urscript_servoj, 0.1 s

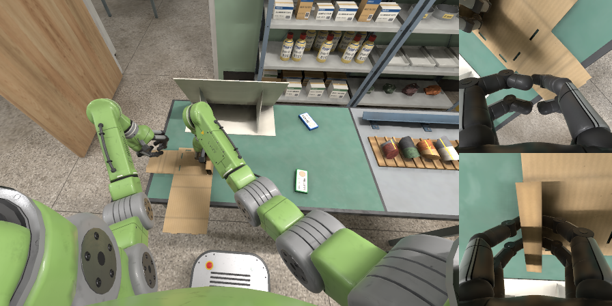R joints -37 32 11 59 130 131 78, 509 117 884, 0 -6 -100, -2 100 -6, 18, tips 18 -21 146, 18 13 145, -18 13 145, -18 -20 145. L joints 26 -1 49 64 87 -154 0, 496 307 931, 7 -35 -93, -67 68 -31, 0, tips 0 0 147, 18 -11 108, -18 -11 108, -18 11 108. Torso joints 760. Base. Head 4 58. Camera 102 7 1592, 53 4 -85, 7 -100 0
servoj([-0.6540, 0.5648, 0.1964, 1.0232, 2.2609, 2.2914, 1.3561]) # right
rq_move(219) # right
set_thumb([0.018, -0.021, 0.146]) # right
set_index([0.018, 0.013, 0.145]) # right
set_middle([-0.018, 0.013, 0.145]) # right
set_ring([-0.018, -0.020, 0.145]) # right
servoj([0.4607, -0.0261, 0.8488, 1.1202, 1.5220, -2.6794, 0.0012]) # left
rq_move(255) # left
set_thumb([0.000, 0.000, 0.147]) # left
set_index([0.018, -0.011, 0.108]) # left
set_middle([-0.018, -0.011, 0.108]) # left
set_ring([-0.018, 0.011, 0.108]) # left
set_torso([0.760])
set_base([0.000, 0.000, 0.0000])
set_head([0.0710, 1.0136])

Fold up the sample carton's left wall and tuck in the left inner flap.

servoj([-0.6536, 0.5667, 0.1871, 1.0205, 2.2737, 2.2736, 1.3679]) # right
rq_move(249) # right
set_thumb([0.018, -0.016, 0.144]) # right
set_index([0.018, 0.005, 0.142]) # right
set_middle([-0.018, 0.002, 0.141]) # right
set_ring([-0.018, -0.011, 0.142]) # right
servoj([0.4726, -0.0008, 0.8378, 1.0862, 1.5141, -2.6949, -0.1717]) # left
set_thumb([0.001, -0.001, 0.147]) # left
set_torso([0.764])
set_base([0.000, 0.000, -0.0002])
